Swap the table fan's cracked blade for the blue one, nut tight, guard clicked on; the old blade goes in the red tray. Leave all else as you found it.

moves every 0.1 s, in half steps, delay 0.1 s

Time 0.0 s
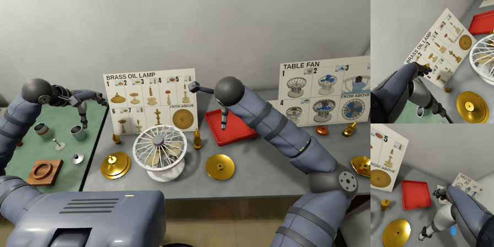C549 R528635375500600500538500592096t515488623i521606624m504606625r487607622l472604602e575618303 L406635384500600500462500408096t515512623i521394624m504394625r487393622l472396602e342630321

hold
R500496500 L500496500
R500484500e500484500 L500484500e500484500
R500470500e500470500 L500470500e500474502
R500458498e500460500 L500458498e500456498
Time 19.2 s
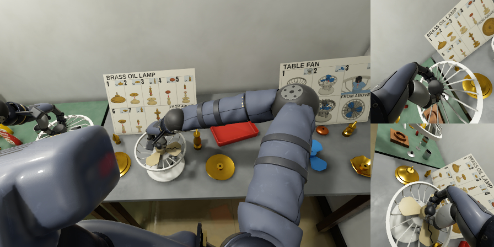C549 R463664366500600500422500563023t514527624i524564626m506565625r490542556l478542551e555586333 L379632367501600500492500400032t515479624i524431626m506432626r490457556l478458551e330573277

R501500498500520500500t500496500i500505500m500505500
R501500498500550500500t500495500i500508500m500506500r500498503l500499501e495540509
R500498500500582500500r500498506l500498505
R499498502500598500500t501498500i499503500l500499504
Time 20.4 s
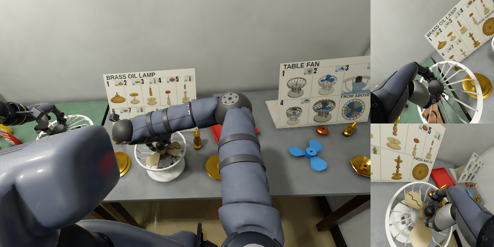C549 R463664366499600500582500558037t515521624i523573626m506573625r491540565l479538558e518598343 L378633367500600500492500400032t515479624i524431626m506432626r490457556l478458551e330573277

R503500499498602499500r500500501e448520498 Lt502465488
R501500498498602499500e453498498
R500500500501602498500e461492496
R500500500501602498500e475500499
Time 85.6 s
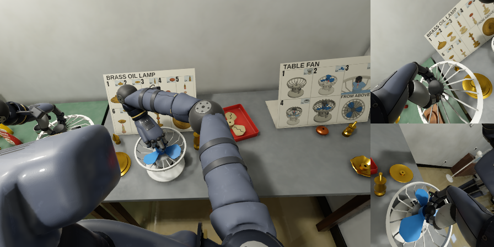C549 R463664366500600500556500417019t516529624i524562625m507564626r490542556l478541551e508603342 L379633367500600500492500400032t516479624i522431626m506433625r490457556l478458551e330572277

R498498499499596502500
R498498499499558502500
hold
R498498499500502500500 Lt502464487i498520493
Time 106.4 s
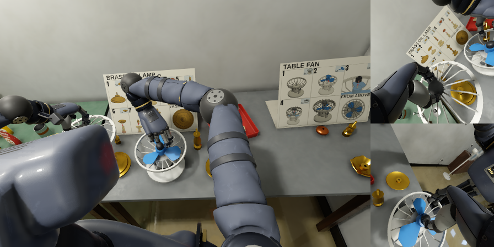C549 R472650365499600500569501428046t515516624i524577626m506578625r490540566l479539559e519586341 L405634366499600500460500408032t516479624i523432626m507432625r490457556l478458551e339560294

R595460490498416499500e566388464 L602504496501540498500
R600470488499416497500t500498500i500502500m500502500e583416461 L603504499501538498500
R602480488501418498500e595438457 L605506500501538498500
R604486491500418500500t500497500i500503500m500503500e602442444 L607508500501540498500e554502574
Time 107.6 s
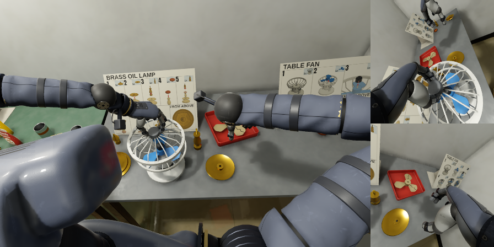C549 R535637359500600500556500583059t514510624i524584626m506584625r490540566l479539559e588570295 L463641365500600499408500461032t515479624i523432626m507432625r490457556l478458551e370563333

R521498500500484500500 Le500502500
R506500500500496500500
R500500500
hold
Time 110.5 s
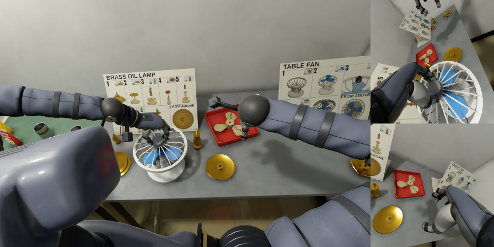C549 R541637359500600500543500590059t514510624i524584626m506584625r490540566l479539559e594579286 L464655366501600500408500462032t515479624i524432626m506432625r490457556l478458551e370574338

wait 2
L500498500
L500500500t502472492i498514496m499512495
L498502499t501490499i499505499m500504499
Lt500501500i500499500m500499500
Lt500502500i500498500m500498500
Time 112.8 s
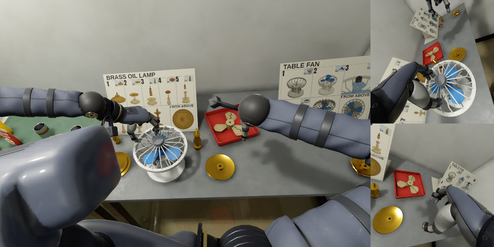C549 R541636359500600500543500590059t514510624i524584626m506584625r490540566l479539559e594579286 L450642361501600500416501446056t515489625i524418626m506417625r490460566l479461560e357567325

L410478472497466501500e427506427
L412480472497466501500e428514421
L414480473499466502500e431526420
L418480474499468502500
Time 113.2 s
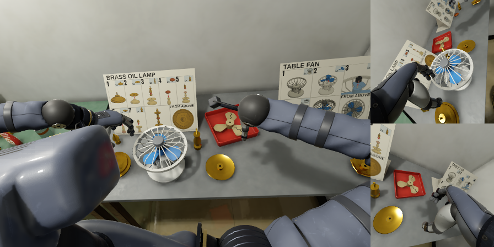C549 R541637359500600500543500590059t514510624i524584626m506584625r490540566l479539559e594579286 L431637355501600500433501426056t515489625i524418626m506417625r490460566l479461560e341571308

L424482476499472502500
L443488482499480502500
L466492489499488502500
L484496497
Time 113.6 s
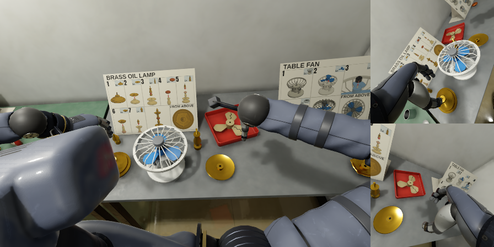C549 R541636359500600500543500590059t514510624i524584626m506584625r490540566l479539559e594579286 L419634351501600501445501417056t515489625i524418626m506417625r490460566l479461560e333578297

L496498501499498502500
hold
hold
hold
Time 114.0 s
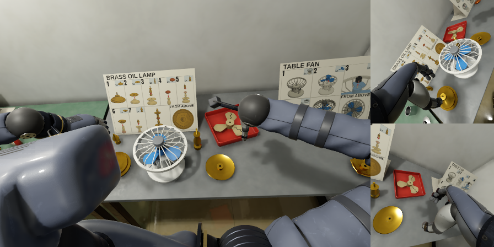C549 R541636359500600500543500590059t514510624i524584626m506584625r490540566l479539559e594579286 L418634351501600500446501416056t515489625i524418626m506417625r490460566l479461560e332579295

hold
hold
hold
hold
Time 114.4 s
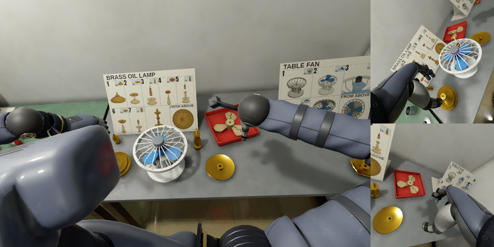C549 R541636359500600500543500590059t514510624i524584626m506584625r490540566l479539559e594579286 L418634351500600500446501416056t515489625i524418626m506417625r490460566l479461560e332579295

hold
hold
hold
hold
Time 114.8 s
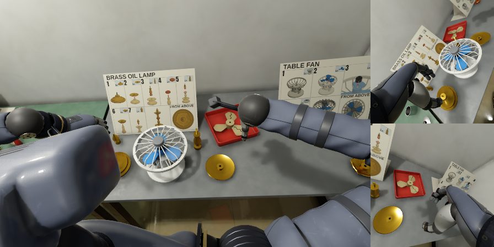C549 R541636359500600500543500590059t514510624i524584626m506584625r490540566l479539559e594579286 L418634351500600500446501416056t515489625i524418626m506417625r490460566l479461560e332579295

done
